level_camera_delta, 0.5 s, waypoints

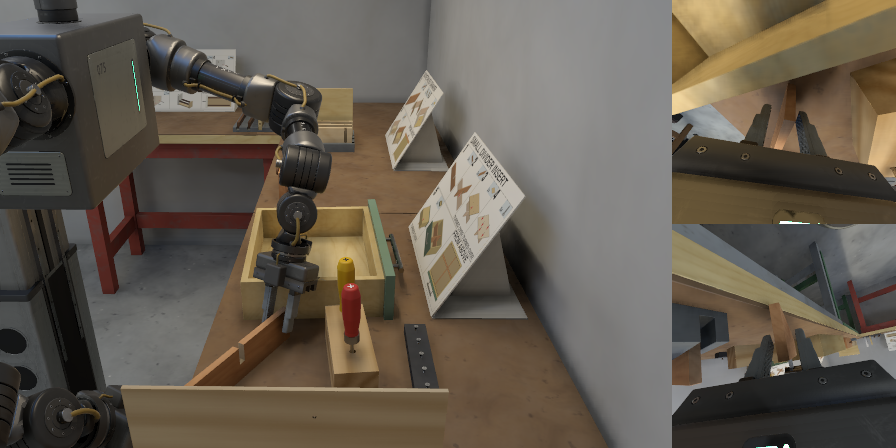R -253 605 624, 41 61 68, -86 0 52, 32. L -108 604 867, -18 94 -29, 85 0 -52, 36. Base. Camera 1469, 0 42 91, 100 0 0

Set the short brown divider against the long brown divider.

R519422484503515523500 L498506498500500500464
